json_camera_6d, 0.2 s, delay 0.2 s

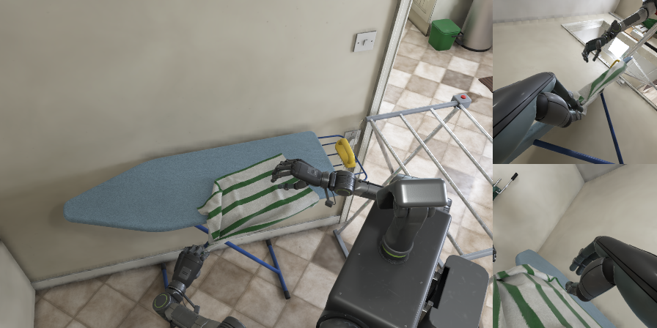R 120 70 1718, -77 28 58, -59 -67 -45, 24, tips 18 35 148, 25 77 149, 5 76 149, -15 77 145, -32 80 130. L -158 342 1711, 27 -24 93, -35 88 33, 0, tips 17 -49 148, 27 -60 150, 4 -59 150, -15 -57 145, -32 -60 130. Camera 2313, 1 -68 -74
{"right": {"position": [0.120, 0.070, 1.718], "rotation": [-0.256, 0.687, -0.680, -0.588, -0.669, -0.454], "gripper": 0.024, "thumb": [0.018, 0.035, 0.148], "index": [0.025, 0.077, 0.149], "middle": [0.005, 0.076, 0.149], "ring": [-0.015, 0.077, 0.145], "little": [-0.032, 0.080, 0.130]}, "left": {"position": [-0.158, 0.342, 1.711], "rotation": [0.898, 0.412, -0.154, -0.347, 0.879, 0.327], "gripper": 0.000, "thumb": [0.017, -0.049, 0.148], "index": [0.027, -0.060, 0.150], "middle": [0.004, -0.059, 0.150], "ring": [-0.015, -0.057, 0.145], "little": [-0.032, -0.060, 0.130]}}

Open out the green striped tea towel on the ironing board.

{"right": {"position": [0.023, 0.045, 1.727], "rotation": [-0.298, 0.676, -0.674, -0.729, -0.617, -0.297], "gripper": 0.024, "thumb": [0.018, 0.034, 0.148], "index": [0.025, 0.077, 0.149], "middle": [0.005, 0.076, 0.149], "ring": [-0.015, 0.077, 0.145], "little": [-0.032, 0.080, 0.130]}, "left": {"position": [-0.164, 0.345, 1.729], "rotation": [0.903, 0.404, -0.146, -0.357, 0.894, 0.269], "gripper": 0.000, "thumb": [0.020, -0.067, 0.142], "index": [0.024, -0.048, 0.146], "middle": [0.005, -0.052, 0.147], "ring": [-0.015, -0.058, 0.145], "little": [-0.032, -0.060, 0.130]}}
